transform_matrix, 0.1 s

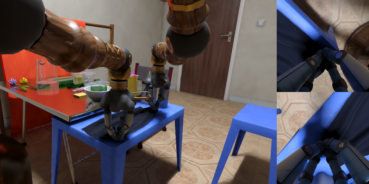R 759 -442 505, 0 0 -100, 71 71 0, 0, tips 0 -6 181, 12 0 180, 0 11 180, -10 2 180. L 509 -242 476, 0 0 -100, -71 -71 0, 5, tips 0 10 182, 4 -3 181, -2 -14 182, -10 0 180. Camera -122 -215 805, 96 -14 -25, -14 -99 5
right matrix: -0.706 0.708 0.000 0.759 0.708 0.706 -0.002 -0.442 -0.001 -0.001 -1.000 0.505; gripper: 0.000; thumb: 0.000 -0.006 0.181; index: 0.012 0.000 0.180; middle: 0.000 0.011 0.180; ring: -0.010 0.002 0.180
left matrix: 0.708 -0.706 0.002 0.509 -0.706 -0.708 -0.002 -0.242 0.003 0.000 -1.000 0.476; gripper: 0.005; thumb: 0.000 0.010 0.182; index: 0.004 -0.003 0.181; middle: -0.002 -0.014 0.182; ring: -0.010 0.000 0.180

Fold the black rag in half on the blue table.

right matrix: -0.706 0.709 0.000 0.759 0.709 0.706 -0.002 -0.442 -0.001 -0.001 -1.000 0.505; thumb: 0.000 0.021 0.163; index: -0.024 0.000 0.155; middle: 0.000 -0.024 0.155; ring: 0.024 0.000 0.155
left matrix: 0.708 -0.706 0.002 0.509 -0.706 -0.708 0.002 -0.241 0.000 -0.003 -1.000 0.472; gripper: 0.000; thumb: 0.000 -0.018 0.163; index: -0.034 0.000 0.154; middle: 0.000 0.025 0.154; ring: 0.025 0.000 0.155
